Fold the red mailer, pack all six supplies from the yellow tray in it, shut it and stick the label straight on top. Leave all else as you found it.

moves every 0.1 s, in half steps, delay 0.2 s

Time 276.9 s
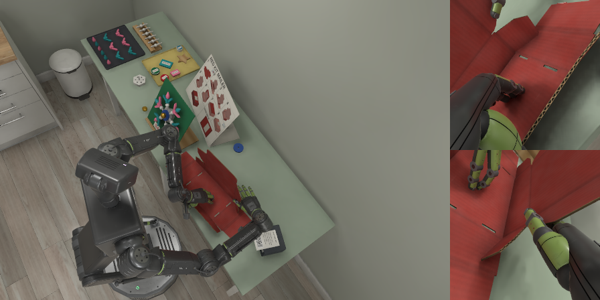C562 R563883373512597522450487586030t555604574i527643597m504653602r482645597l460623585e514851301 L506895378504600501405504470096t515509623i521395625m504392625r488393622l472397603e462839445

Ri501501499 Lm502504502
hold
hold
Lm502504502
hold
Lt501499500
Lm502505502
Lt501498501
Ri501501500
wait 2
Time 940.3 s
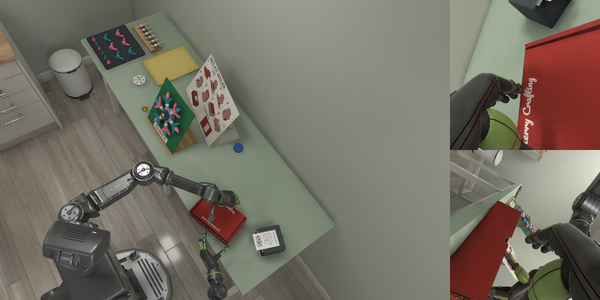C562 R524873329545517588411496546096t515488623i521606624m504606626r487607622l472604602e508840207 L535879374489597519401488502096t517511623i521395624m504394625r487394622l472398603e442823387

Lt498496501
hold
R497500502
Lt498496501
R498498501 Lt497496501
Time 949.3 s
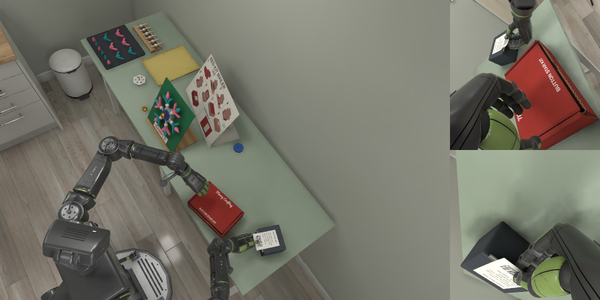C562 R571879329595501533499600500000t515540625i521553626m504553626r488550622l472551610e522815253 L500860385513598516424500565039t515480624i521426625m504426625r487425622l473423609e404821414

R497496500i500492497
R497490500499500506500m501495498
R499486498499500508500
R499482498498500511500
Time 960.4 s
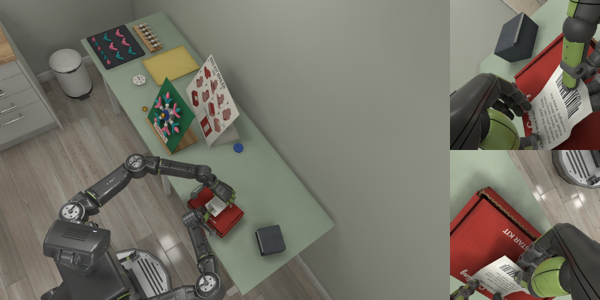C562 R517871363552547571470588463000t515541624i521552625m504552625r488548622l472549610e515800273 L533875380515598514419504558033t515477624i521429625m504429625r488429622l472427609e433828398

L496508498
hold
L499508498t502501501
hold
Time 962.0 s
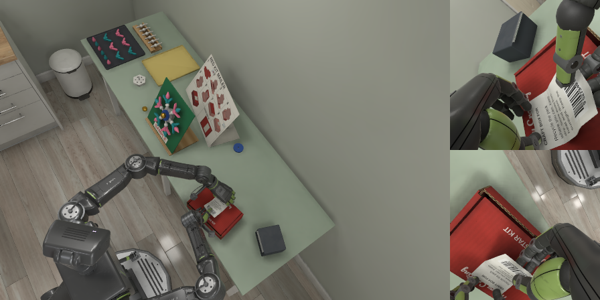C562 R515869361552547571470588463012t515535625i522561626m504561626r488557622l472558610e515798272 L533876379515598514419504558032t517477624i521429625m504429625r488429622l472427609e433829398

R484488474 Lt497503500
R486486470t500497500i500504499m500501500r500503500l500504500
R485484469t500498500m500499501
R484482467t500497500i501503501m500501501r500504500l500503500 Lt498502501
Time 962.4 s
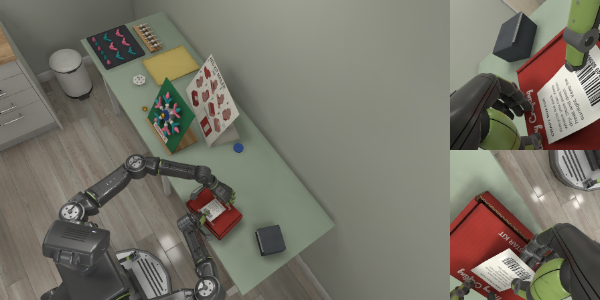C562 R512868357552547571470588463022t515530625i520567624m504567625r488564622l473566610e515796269 L533876379515598514419504558033t516477624i521429625m504429625r488429622l472427609e433829397

R488480462t500497500m500501500
R490478455t500495500i500504501m500503500r500505500l500504500
R495476452 Lt498502500
R500476448t500495500i500504501m500505500r500504500l500505500 Lt497502500
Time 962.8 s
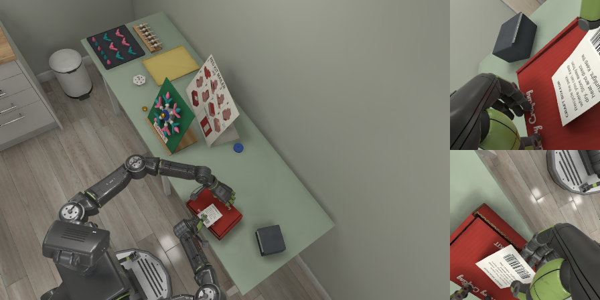C562 R509864349552547571470588463028t515527624i521571625m504568626r488568622l473570610e515793262 L533876379515598514419504558033t516477625i521429625m504429625r488429622l472427609e433829397

R502472447i500503501e497482443
R498472450t500497500i500504500m500504500r500503500l500504500
R498476460
R499482471i500501500m500501500 Lt497501500
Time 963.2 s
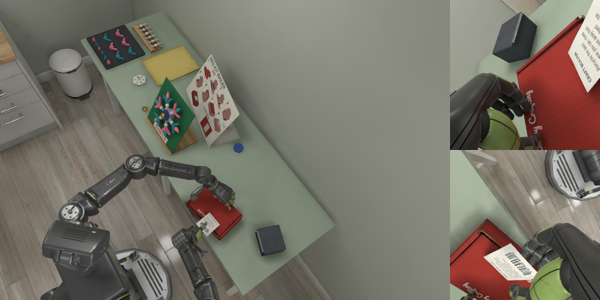C562 R509859338552547571470588463038t515521624i521575626m504573625r488573622l472575610e515790251 L533876379515598514419504558034t516478624i521429625m504429625r488429622l472427609e433829397

R500490486
R499496496i500499500
Ri500498500
Lt497500500
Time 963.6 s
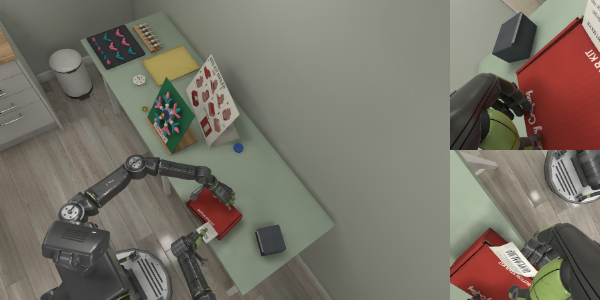C562 R509855331552547571470588463041t515520624i521577626m504575626r488575622l472577610e514789243 L533876379515598514419504558034t515478624i521429625m504429625r488429622l472427609e433829397

Ri500498500
hold
hold
R500500503
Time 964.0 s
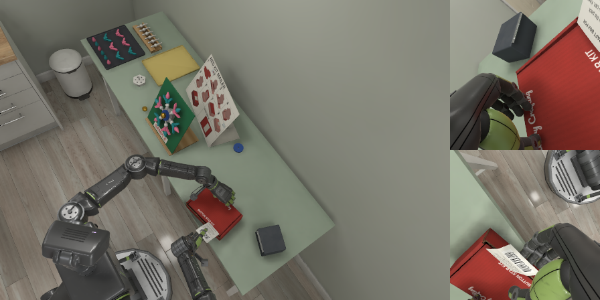C562 R509855331552547571470588463040t515520624i521575626m504575625r488575622l472577610e514789243 L533876379515598514419504558034t515478624i521429625m504429625r488429622l472427609e433829397

hold
Ri501499500
hold
hold
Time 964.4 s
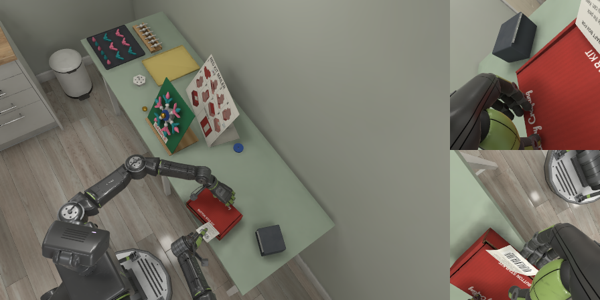C562 R509855332552547571470588463040t515520624i521574625m504575625r488575622l472577610e515789243 L533876379515598514419504558034t515478624i521429625m504429625r488429622l472427609e433829397

hold
hold
Ri499500500
Lt497500500
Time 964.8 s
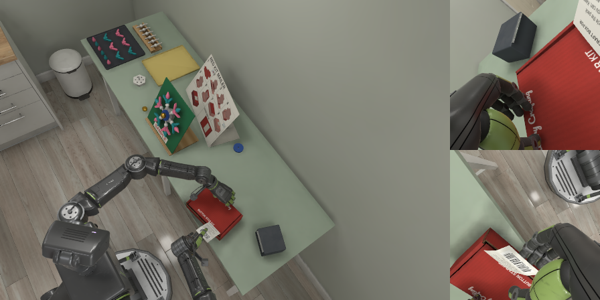C562 R509855332552547571470588463039t515520624i522574626m504575625r488575622l472577610e515789243 L533876379515598514419504558034t515478624i521429625m504429625r488429622l472427609e433829397

hold
Lt497499501
hold
hold
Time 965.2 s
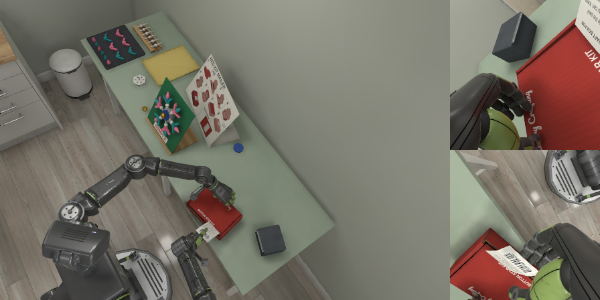C562 R509855332552547571470588463039t515520624i521574625m504575625r488575622l472577610e514789243 L533876379515598514419504558033t515478624i521429625m504429625r488429622l472427609e433829397

Ri500501499 Lt498500500
Rt500501500i500500499m500499500r500498500l500498500
R499498506i500499500m500498500r500499500 L498508504
R502500513t500504500i500502501m500496500r500496500 L498504504
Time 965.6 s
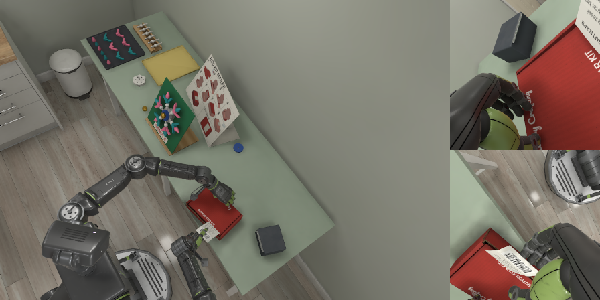C562 R509855332552547571470588463040t515520624i521574625m504575625r488575622l472577610e515789243 L533876379515598514419504558033t515477625i521429625m504429625r488429622l472427609e433829397

R505500521499498498500t501507499i500499500m500498499r500496500l500496500 L500498503t498500499
R506500525t502518496i500492499m500496499 L498492501
R505498531499500498500t503526492i500486497m500495498 L496484501
R503500535499500498500t503528489i500485496m500493498 L494478502500502497500t502500500i500501500
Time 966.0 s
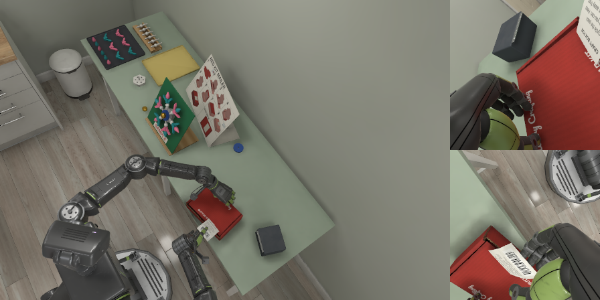C562 R510855334552548571470588463035t515524624i521575625m504572625r488571622l472574610e515789245 L533876379515598514419504558033t514477625i521429625m504429625r488429622l472427609e433829397

R504500537t501515493i500492497m500496498 L489478508502504499500
R507502537t500506497i500497499m500498499 L483480514500508500500r500501500l500501500
R509502537t500504498i499494498m500498499 L481482521500510500500e490490510
R509504537498500501500 L477486526501510502500
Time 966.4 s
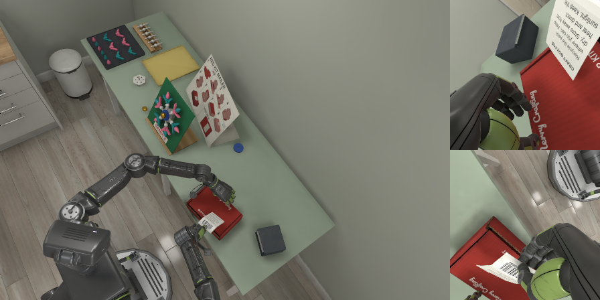C562 R512856342552548571471588462000t518551616i521561622m504565623r488570622l472572610e515789253 L532873381516598514420504560032t514477624i521430625m504429625r488429622l472427609e432828398

R508502539t501510496i500487496m501491499r500493500l500493500 L475484527501512502500
R507502537r500492500l500492500 L474486526501512502500t500499500m500501500
R507502537t501512495i500486496r500493500l500493500e495502535 L475486527501512502500t500496500i500501500
R507502534500498500500t501514493i499485495m500493498r500495500l501495499 L477486526501514502500t500499500
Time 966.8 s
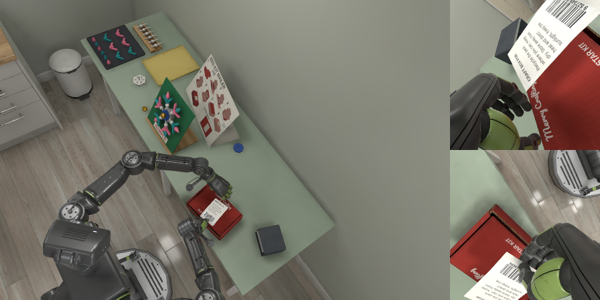C562 R514857350552549570471587461000t517551616i520560622m504563622r488568622l472570610e514791260 L528870386516598513425503566032t515477624i521430625m504429625r488429622l472428609e429826401

R508502531m500492498 L476486529501512502500
R510504527498500501500t501513494r500497500l500497500 L475488527502512503500
R511502522t501511495i499486495m500493498r500497499l500497500 L477486523501512502500
R509502516498500501500t500508497i499487496m500494498 L479488519501510502500r500501500
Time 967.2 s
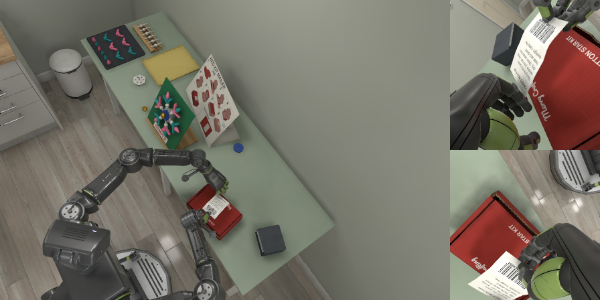C562 R516858358551549571471587461000t518551617i521559624m504560624r488560622l473562609e513792267 L523867392516598513431502573030t515475624i521431625m504430625r488429622l472428609e426826403

R505502511t500504499i499491497m500495499 L484490516501508502500
R504502509t499501500i499493497m500497499r500499500 L488492511501506502500
Rt499497501i500496498m500499499 L492494506
Rt499493503i500498499m500500499
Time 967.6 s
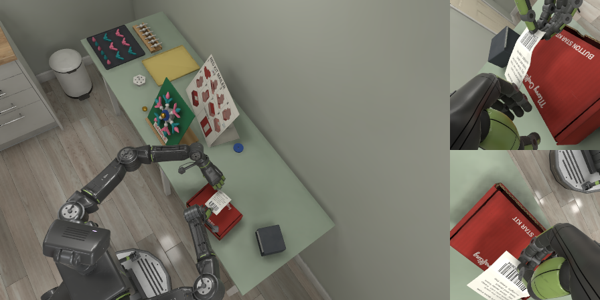C562 R518859362551551570470586459000t518550619i521559624m504559625r488557621l473559609e513793271 L519865397516598512437501578030t515476624i521431625m504430625r488430622l472428609e424825404

Rt499492504i500499500m500501500
R499496498t499497502i500499500
Rt499499500m500499500
R499500498498500501500t499492502i500502502m500500501r500504500l500503500
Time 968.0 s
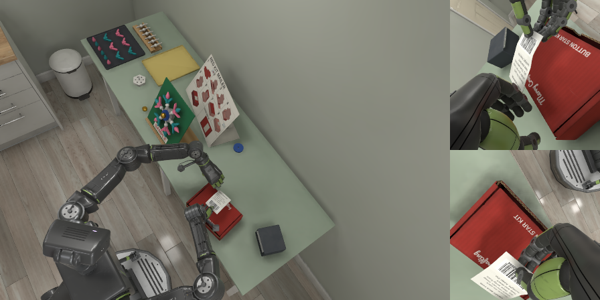C562 R518859363551551570470586459000t517544621i521558624m504559624r488556621l473559609e513794272 L518865398516598512438500579030t515476624i521431625m504430625r488430622l472428609e424825404

R498502497497502502500
R495506496492504503500t499493502i501502501
R493510497489504505500
R493514497487504506500
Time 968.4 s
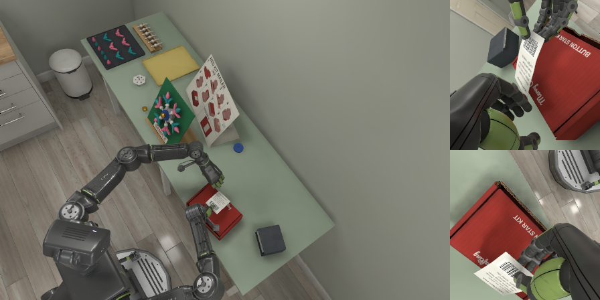C562 R518860363551552569469585459007t515537624i521560626m504560625r488559621l473561609e513794272 L518865398516598512438500579030t515476624i521431625m504430625r488430622l472428609e424825404

R495514496486506505500
R494512495486506505500
R494512495487504506500 L498498497
R495512496490502507500i499499500
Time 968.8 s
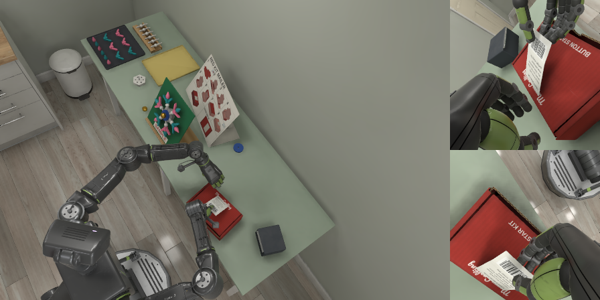C562 R517863363551560562464580452010t515535624i522560626m504560625r488560621l472562609e512795277 L518865398516598512438500579030t515476624i521431625m504430625r488430622l472428609e424825404

R497512495493502507500
R497512495493500507500
R497512495493500507500
R497510495495500506500
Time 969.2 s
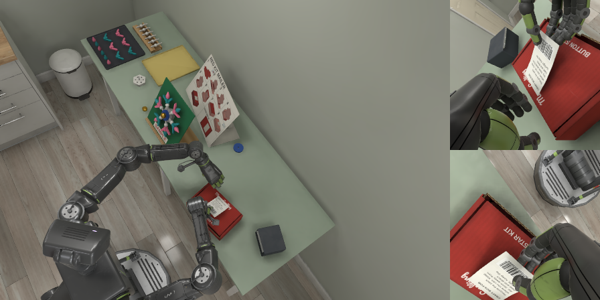C562 R516866362549567556459574447010t515535624i521560626m504560625r488560621l472562609e511797280 L518865398516598512438500579030t515476624i521431625m504430625r488430622l472428609e424825404

R499510498495500503500e495506511
R499510498495500503500e495506511
R498510497495500503500e499508508
R498508497498500504500
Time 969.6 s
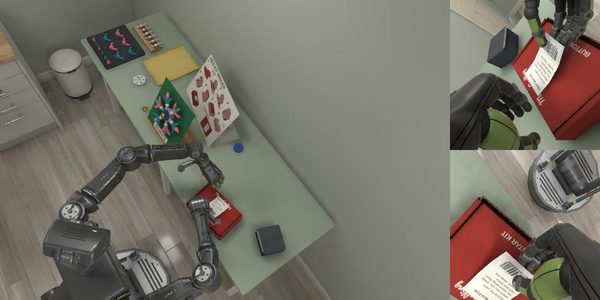C562 R516869361546572552456569443010t515535624i521559626m504560625r488560621l472562609e511799282 L518865398516598512438500579030t515476624i521431625m504430625r488430622l472428609e424825404

R499510496498500504500
R499508496
R499504496498500501500
Ri501500500
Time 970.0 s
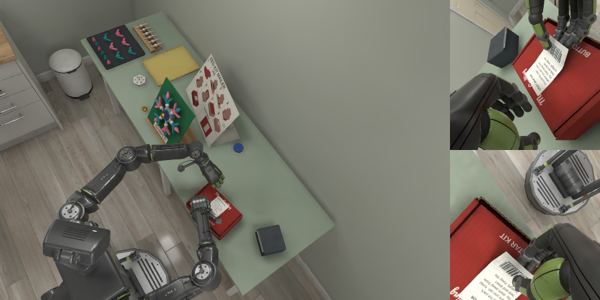C562 R516872361543575550454567442010t515535624i521559626m504560625r488560621l472562609e511801283 L518865398516598512438500579030t515476624i521431625m504430625r488430622l472428609e424825404

hold
hold
hold
hold
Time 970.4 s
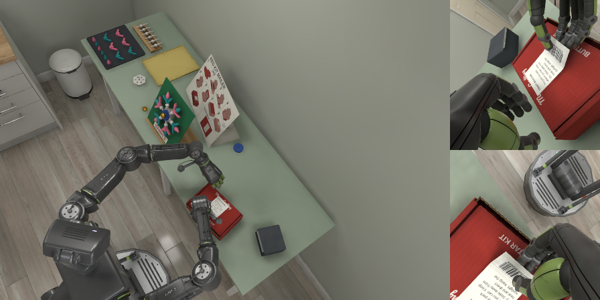C562 R516873361543575550453566441010t515535624i521559626m504560625r488560621l472562609e511801283 L518865398516598512438500579030t515476624i521431625m504430625r488430622l472428609e424825404

R499498496
R500498493
Ri499501500
hold
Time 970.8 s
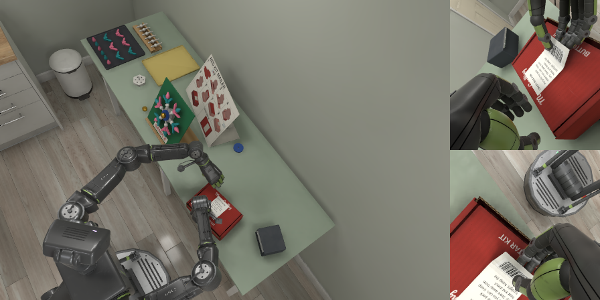C562 R515873361543575550453566441010t515535624i522559626m504560625r488560621l472562609e511801283 L518865398516598512438500579030t515476624i521431625m504430625r488430622l472428609e424825404

hold
hold
L501500487498500501500t500499500i500499500r500501500l500502500
R498496497500498500500 L505502477496500505500t501492499i500503500m500502500r500503500l500504500
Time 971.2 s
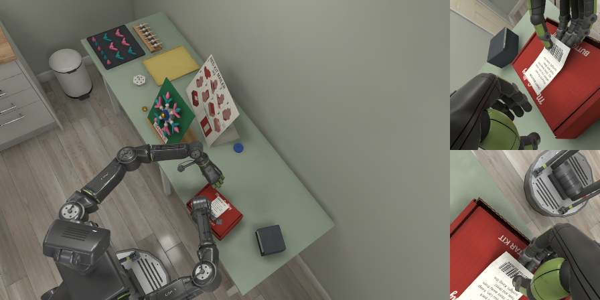C562 R516873360543575550453566441010t515535624i521560625m504560625r488560621l472562609e511801282 L518865398516598512438500579030t515476624i521431625m504430625r488430622l472428609e424825404

R499496496500496500500 L509502464494498509500t501495499i500501500m500501500
R499498496500496500500i501499499 L511500457491498511500t501485496i500508499m500505499r500504500l500504500
R499498496500496500500 L512500455491498511500t499500501i500504500m500505500
R499498496500496500500 L513502456491498511500t499501501r500504500l500504500
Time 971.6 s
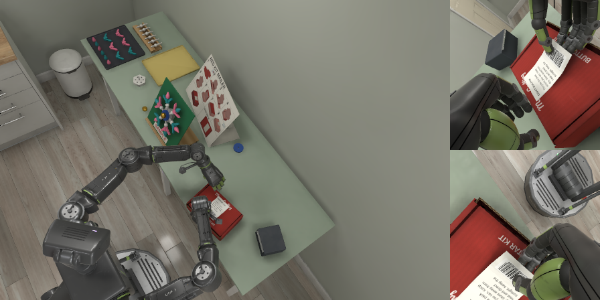C562 R516873360542575550454566440010t515535624i521560626m504560625r488560621l472562609e511801282 L519866394512599510438500578024t516470624i521432625m504431625r488433622l472431609e427825403

L512504455489496513500t499503502i500502501m500504501r500503500
R498498497500498500500i500501501 L512506455489496513500t501496499i500502500m500501500r500504500l500504500
L508510455493498510500t500498500i500503500m500504500
L506514457493498507500t501493498i500504499m500503499r500503500l500503500e521502481
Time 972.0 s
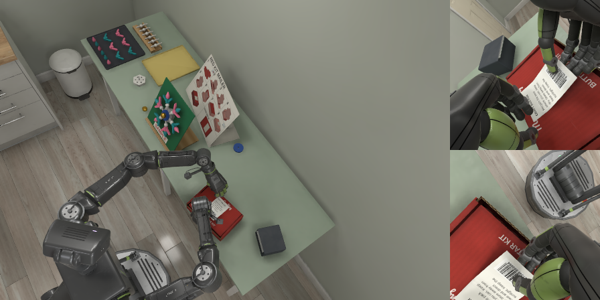C562 R516873360541575551455566439010t515535624i521559624m504560625r488560621l472562609e512801282 L522866385503600502436500577017t515468624i521437625m504437625r488437622l472435609e433825397

L504518458493498507500t502484494i499509497m500506498
R499500498i499500500 L503518463493498507500t500499500i500501500m500501500r500502500l500502500
L501518467495500506500t500495498i500503499m500502499
L501514474496500505500t499507504i501499502m500500501
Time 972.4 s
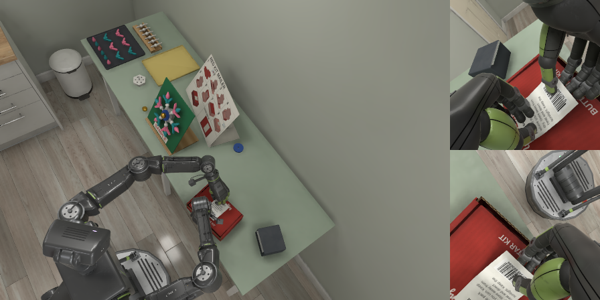C562 R516873360541575552456566439010t515535624i521559625m504560625r488560621l472562609e512801282 L523870375496600496435500576003t516459622i521443624m504441624r488441622l472439609e437826393

L499514481t500497499i500502499m500502499
L497512490t499505503i500499501m500500501
L497510495t501493498i500504499m500502500
Ri501500500 L497512495t499505502i500499501m500500501
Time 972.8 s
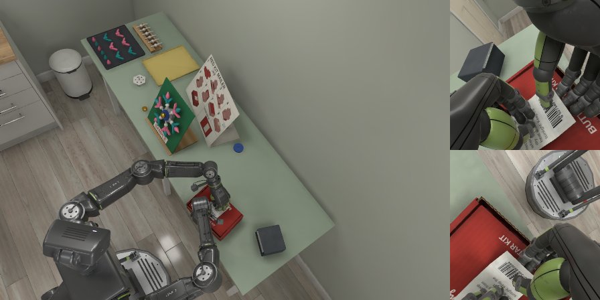C562 R516873360541575551456566439010t515535624i520560625m504560625r488560621l472562609e512801282 L524874370492599493435500576002t516460623i521444625m504443624r488442622l472440609e440828390

L495512496
L496512498
L496514498m499498501
Ri500499500 L496514498t500503501m499497502
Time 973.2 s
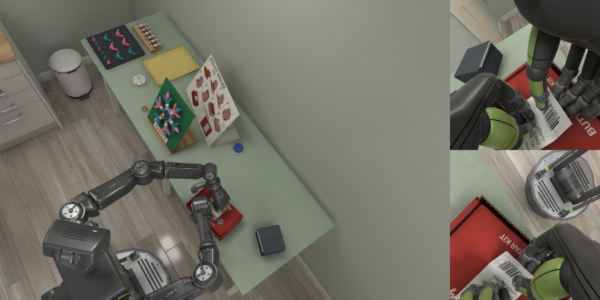C562 R516873360541575552456566439010t515535624i521560626m504560625r488560621l472562609e512801282 L524876369492599493435500576002t515461624i521444625m504444624r488442622l472440609e439830391

Lt500504501
Lm500496502
hold
Lt500504501m500495502
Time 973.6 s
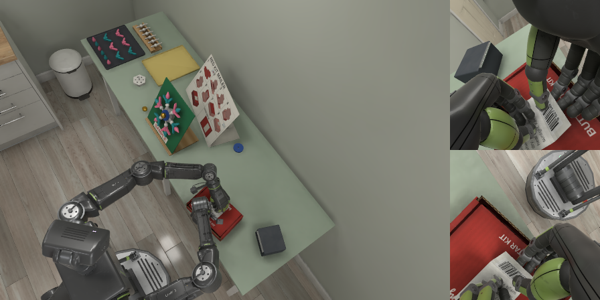C562 R516873360541575552456566439010t515535624i521560626m504560625r488560621l472562609e512801282 L524876368493600493435500576003t515462624i521443625m504445624r488442622l472440609e439830390

Ri499499499 Lt500505501m500495503
Lm500494503
R497498500
L494514499t500505502i500499501m499493504
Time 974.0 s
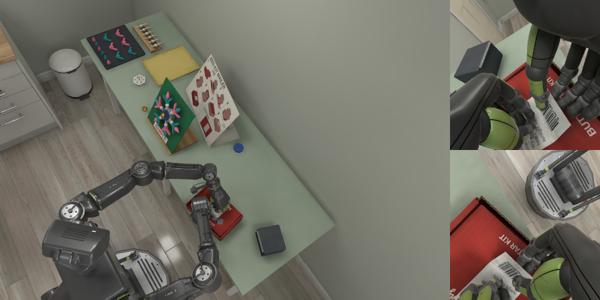C562 R516873360541575552456566439010t515535624i521559626m504560625r488560621l472562609e512801282 L524876369493600493435500576003t515462624i521443625m504445624r488442622l472440609e439830390

Lt500506502
Lm499492504
Ri501500500
R500498500 Li500498500m500491504
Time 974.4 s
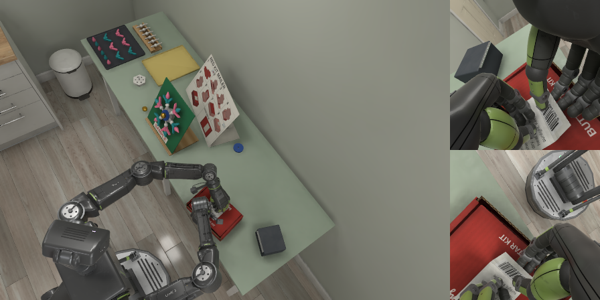C562 R515873360541575551456566439010t515535624i521559625m504560625r488560621l472562609e512801282 L524876368493600493435500576003t515462624i521444625m504445624r488442622l472440609e439830390

Lt500507502
R499498498 Lm500490505
R497498495 Lt500507502
R495498493 Li500501500
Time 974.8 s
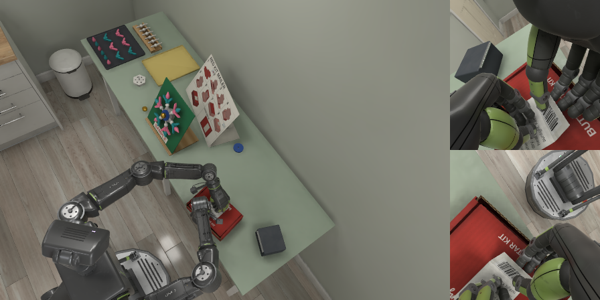C562 R515873360541575552456566439010t515535624i521559625m504560625r488560621l472562609e512801282 L524876369493600493434501576004t515462624i521443625m504445624r488442622l472440609e439830390

R495498493 L494516499500500503500m499489505
R497498495 Lt500508501
R497500495 Lm499488505
R495500493
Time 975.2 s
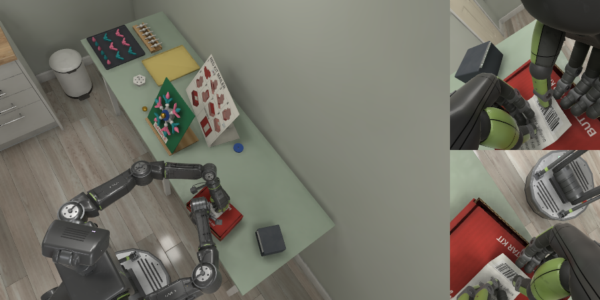C562 R514873359541575552456566439010t515535624i522559625m504560625r488560621l472562609e512801281 L524876369493600493434501575004t515463625i521443626m504445625r488442622l472440609e439830390

R494500495 Lt500505501
R495498496 Lm500487505
R495498496 Lt500503501
R497498495 Lt500502501m500487505
